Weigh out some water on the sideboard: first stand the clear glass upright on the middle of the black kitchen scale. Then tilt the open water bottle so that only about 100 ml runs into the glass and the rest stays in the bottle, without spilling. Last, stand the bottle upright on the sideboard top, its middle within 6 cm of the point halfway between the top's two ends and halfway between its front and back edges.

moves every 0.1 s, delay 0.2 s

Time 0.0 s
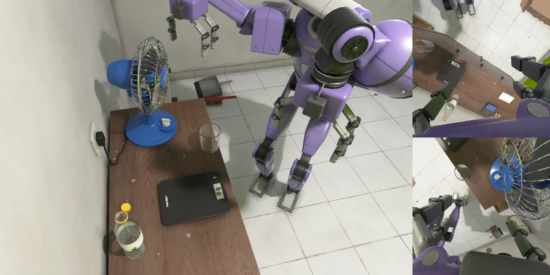C548 R487623466501600500416501554128e483599542 L556619359499600500584500446128e630596374

hold
L500501500
R500499500e501501499 L500504500e500504499
Re501502499 L500507500e500507499
Re502503498 L500510499e500510498
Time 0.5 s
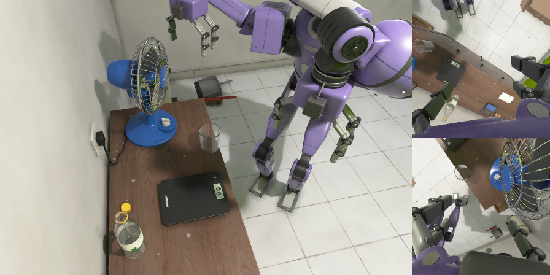C548 R487623466501600500416501554128e483599542 L556619359499600500584500446128e630596374

R500499500e503504498 L500512499e500512498
Re503506497 L500515500e500515497
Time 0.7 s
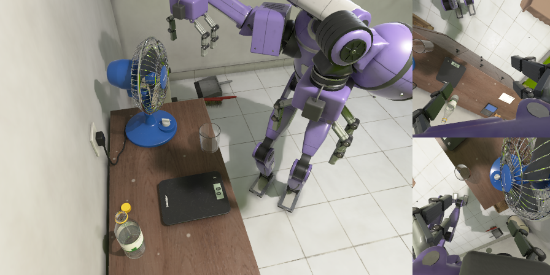C548 R487623466501600500416501554128e484600541 L556621359500600500584500446128e630597374

Re504505497 L500517500e500517497
Re507503498 L500518500e500519497
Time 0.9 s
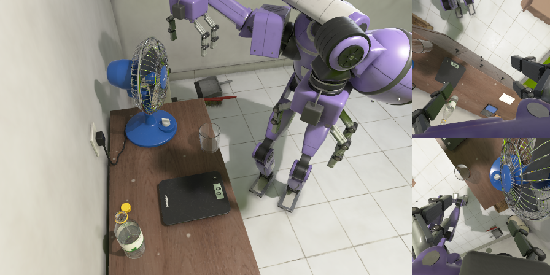C548 R487623466501600500416501554128e484601541 L556624359500600500584500446128e630600373

Re510501499 L500520500e500520496
Re512500500 L500520500e500520496
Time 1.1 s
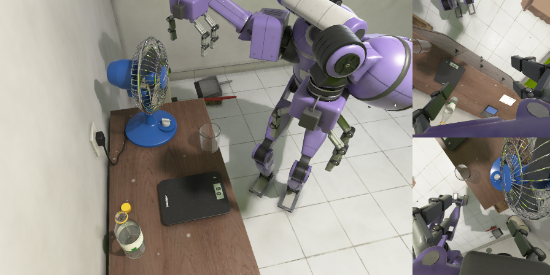C548 R487623466501600500416501554128e485602540 L556628359500600500584500446128e630604372

Re513500500 L500520500e500520496
Re514500499 L500521500e500521496
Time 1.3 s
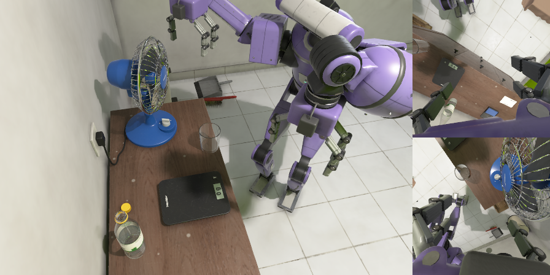C548 R487623466501600500416501554128e487603540 L556632359500600500584500446128e630608372

Re515501499 L500520500e500521496
Re515501498 L500518500e500519496
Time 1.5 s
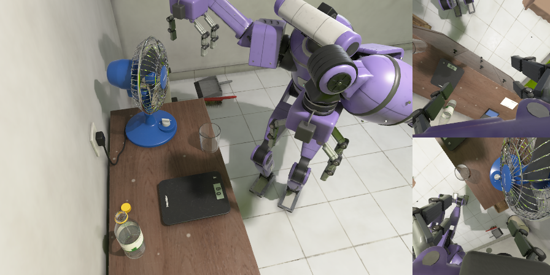C548 R487623466501600500416501554128e490603540 L556637359500600500584500446128e630613371

R500500500e514501498 L500516500e500517496
Re513501498 L500515500e500515497
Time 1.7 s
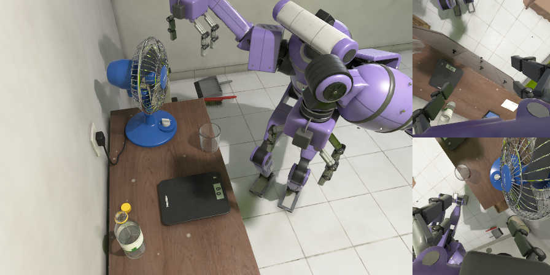C548 R487623466501600500416501554128e493603540 L556641359500600500584500446128e630617370

R500501500e512501498 L500512500e500513497
Re509501498 L500509501e500510498
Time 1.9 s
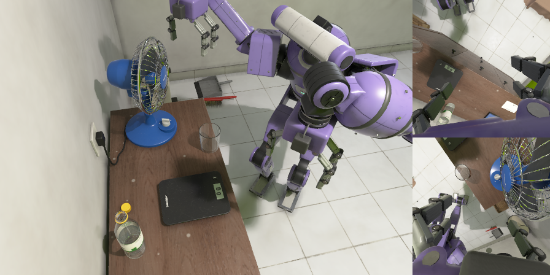C548 R487623466501600500416501554128e496603539 L556645359499600500584500446128e630621369

L501506501
R500501500
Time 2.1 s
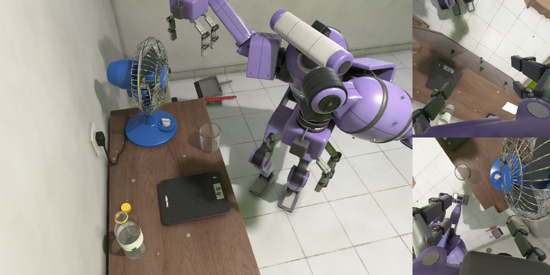C548 R487623466501600500416501554128e499604539 L556648359500600499584500446128e630624368

L500501500
hold
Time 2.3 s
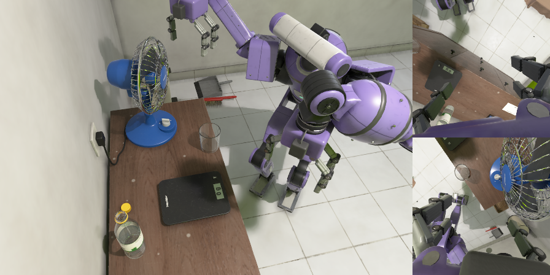C548 R487623466501600500416501554128e500604539 L556649359500600500584500446128e631626368

hold
hold
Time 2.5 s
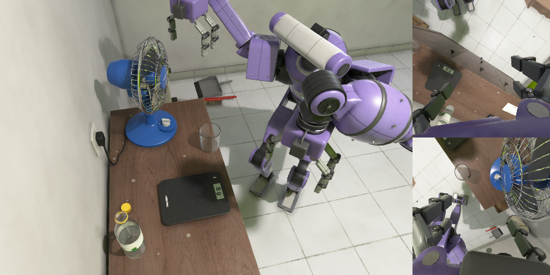C548 R487623466501600500416501554128e500604539 L556649359499600500584500446128e631625368

hold
L494504505503498500500e497498502
L488508511506495500500e494496503
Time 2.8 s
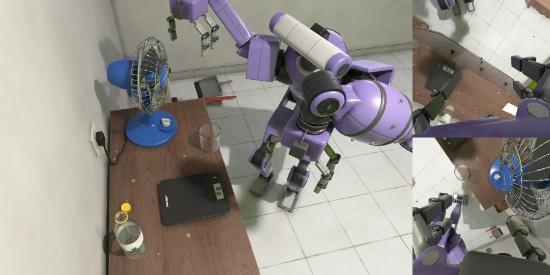C548 R487623466501600500416501554128e500604539 L556649359500600500584500446128e631626368

L482511516508492500500
L477513521511490500500
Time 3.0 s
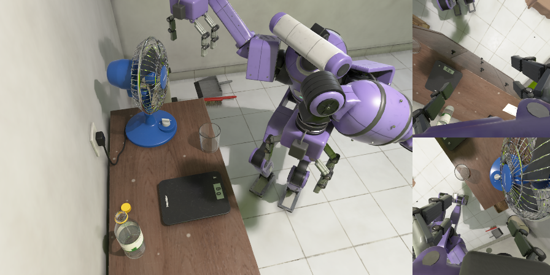C548 R488623466501600500416501554128e500604539 L556650360499600501585501447128e630625368

L474516524513489500500
L474517525513489500500
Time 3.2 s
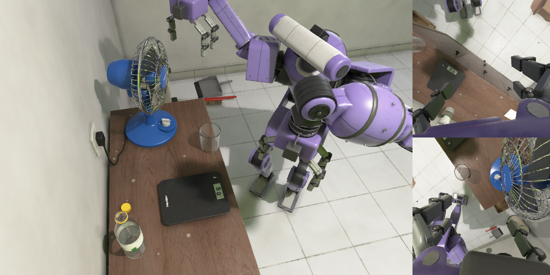C548 R487623466501600500416501554128e500604538 L550653365499600509589505454128e626626368

L474518527513489500500e486511498
L475519528513489500500
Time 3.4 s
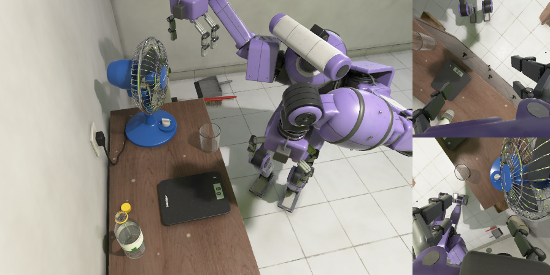C548 R487623466501600500416501554128e500604538 L546655369499599517592508461128e623627368

R500500500 L475519529513488500500
L475520529514488499500
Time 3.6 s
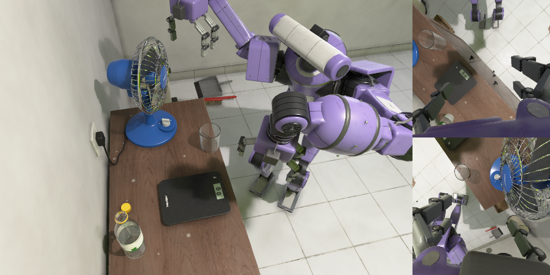C548 R487623466501600500416501554128e500604538 L540659375497597526595511469128e620630368

L476519530514489499500e490515498
L477518531513489499500
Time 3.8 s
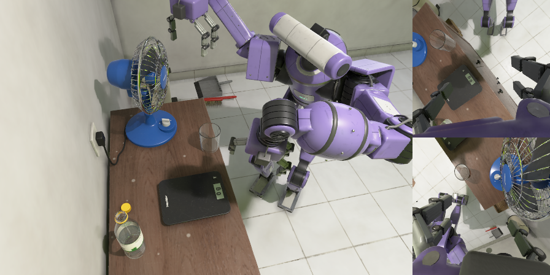C548 R487623466501600500416501554128e500604539 L533664383494593537597513482128e615635367

L479518533513488499500
L480518535513488499500
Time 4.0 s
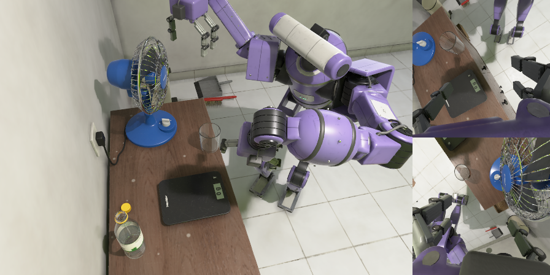C548 R487623466501600500416501554128e500604538 L529667388493590544599513489128e614636367

L480520536513489498500
L480520537513489498500
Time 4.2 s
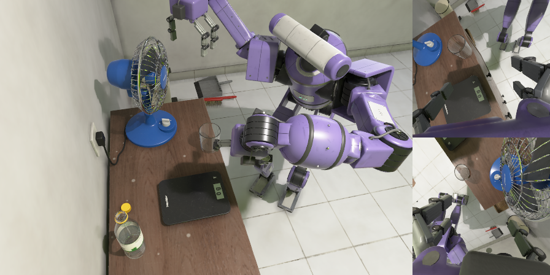C548 R487623466501600500416501554128e500604538 L524671395489585551599513500128e612639366

L481518535512489498500
L482515533511490498500
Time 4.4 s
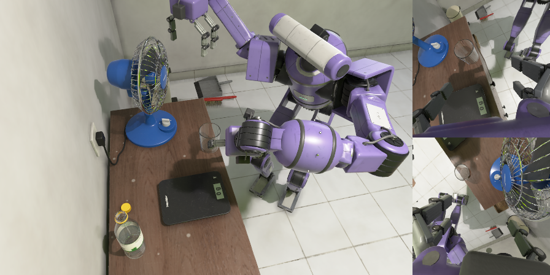C548 R487623466501600500416501554128e500604538 L520675403486580558599510509128e611644366

L483513527509491498500
L485511521507493498500
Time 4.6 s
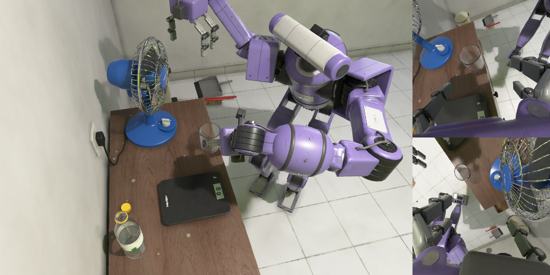C548 R487623466501600500416501554128e500604538 L515679411483575564598507519128e609648365

L488507514505495499500
L491504508503497499500
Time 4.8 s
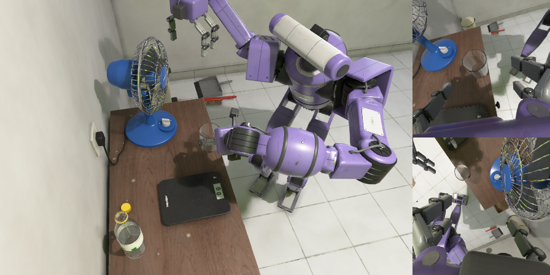C548 R487623466501600500416501554128e500604538 L512682417480571568597503526128e607651366

L496502503502498500500
L499501501
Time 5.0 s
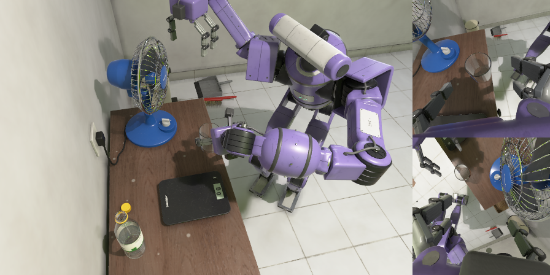C548 R487623466501600500416501554128e500604538 L509684420478568570595501530128e606653366

L500500500500500500500
hold
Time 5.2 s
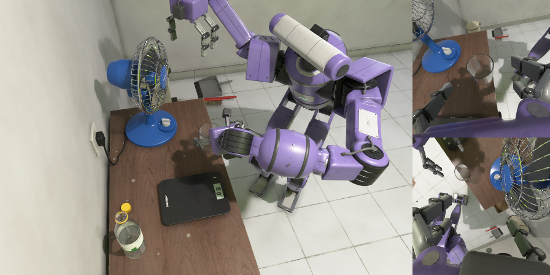C548 R487623466501600500416501554128e500604538 L507684421477567570595500531128e605654366

hold
L498507507
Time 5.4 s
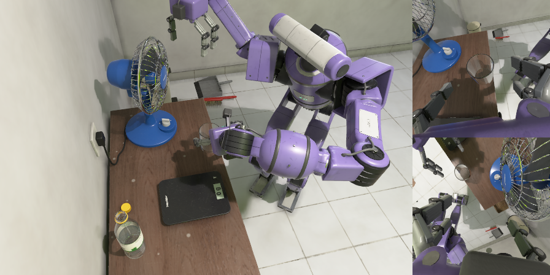C548 R487623466501600500416501554128e500604538 L507684421477567571595500531128e605654366

L496514515
L493521521
